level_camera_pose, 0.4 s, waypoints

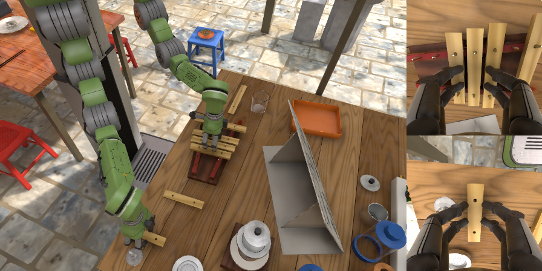R -194 866 282, 0 100 0, 30 0 95, 23, tips 18 -17 147, 18 21 146, -18 20 146, -18 -19 146. L 37 830 624, 0 100 0, 31 0 95, 39, tips 19 28 147, 18 -28 146, -18 -28 146, -18 28 146. Base. Camera 895, 0 79 62, 100 0 0
R452716320500600500530500595023t500500500i500500500m500500500r500500500 L509708406500600500531500595039t500500500i500500500m500500500r500500500 B500500500

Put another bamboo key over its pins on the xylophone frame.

R451707321500600500530500595008t500511496i500483495m500484495r500515495 L509707406500600500531500595039t500499500r500499500
